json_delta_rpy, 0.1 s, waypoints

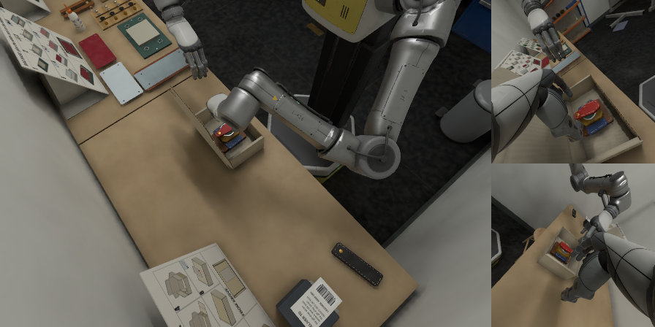R 525 -193 989, 16 9 -98, 6 99 10, 77, tips 11 5 134, 25 98 136, 7 98 136, -11 98 131. L 560 28 954, -4 -3 -100, 3 100 -4, 40, tips 13 -12 129, 16 -89 130, 7 -47 80, -11 -43 71. Base. Camera 775 445 1654, -21 -34 -91, -78 62 -5

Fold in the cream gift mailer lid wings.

{"right": {"position": {"x": 18.8, "y": 25.1, "z": 16.2}, "rotation": {"roll": 0.7, "pitch": -3.8, "yaw": 9.0}, "grip": 0.90, "thumb": {"thumb_x": -1.0, "thumb_y": -9.0, "thumb_z": 0.0}, "index": {"index_x": 0.0, "index_y": 8.0, "index_z": 0.0}, "middle": {"middle_x": 0.0, "middle_y": 8.0, "middle_z": 0.0}, "ring": {"ring_x": 0.0, "ring_y": 8.0, "ring_z": 0.0}}, "left": {"position": {"x": 8.4, "y": 24.0, "z": 21.1}, "rotation": {"roll": -2.3, "pitch": -4.4, "yaw": -5.9}, "grip": 0.39, "thumb": {"thumb_x": 0.3, "thumb_y": 0.1, "thumb_z": 0.0}, "index": {"index_x": -0.3, "index_y": 0.8, "index_z": -0.2}, "middle": {"middle_x": 0.0, "middle_y": 0.0, "middle_z": 0.1}, "ring": {"ring_x": 0.0, "ring_y": 0.0, "ring_z": 0.1}}, "base": {"forward": 0.0, "left": 0.5, "turn_left": 0.0}}
